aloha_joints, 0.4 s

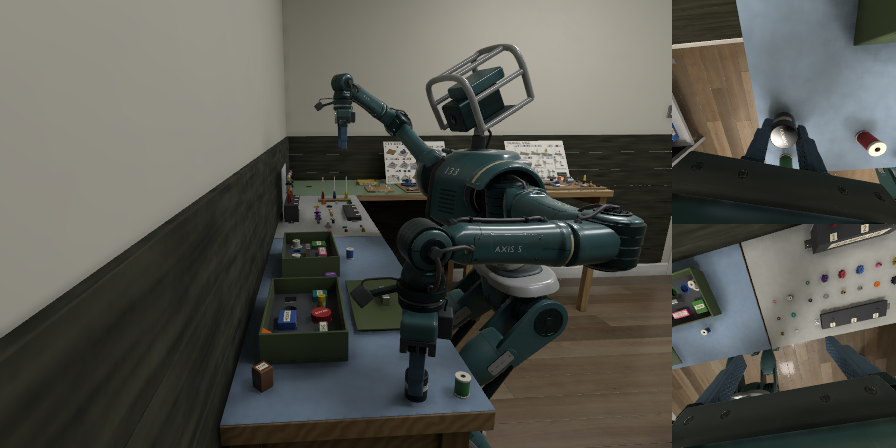R joints 151 55 -116 89 -56 116 -146, 382 -335 319, 0 0 -100, 0 -100 0, 110. L joints 81 93 -78 88 90 -93 -23, 352 584 31, 0 0 -100, -31 -95 0, 33. Torso joints 246. Base. Camera 506 1070 400, -7 -96 -26, -100 7 0
[1.406, 1.620, -1.359, 1.539, 1.575, -1.619, -0.396, 0.30, 2.630, 0.952, -2.023, 1.554, -0.985, 2.019, -2.543, 1.00, 0.246, 0.000, 0.000, 0.000]

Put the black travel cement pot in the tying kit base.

[1.442, 1.585, -1.301, 1.519, 1.563, -1.714, -0.330, 0.21, 2.630, 0.952, -2.024, 1.553, -0.985, 2.019, -2.544, 1.00, 0.246, 0.000, 0.000, 0.000]
